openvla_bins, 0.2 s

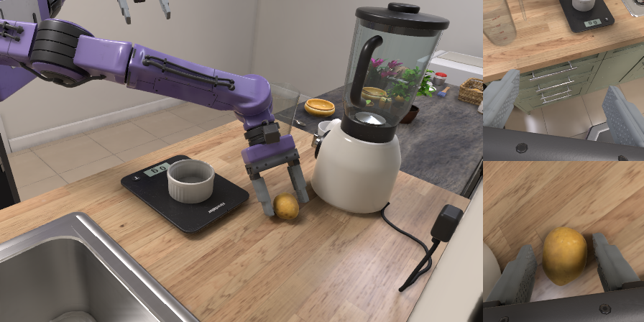R 85 80 669, 32 95 1, -91 31 -26, 64. L -247 -386 917, 34 92 -21, -91 26 -33, 94. Camera 429, 9 -86 -51

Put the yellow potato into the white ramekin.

128 128 128 128 128 128 88 128 128 128 128 128 128 255
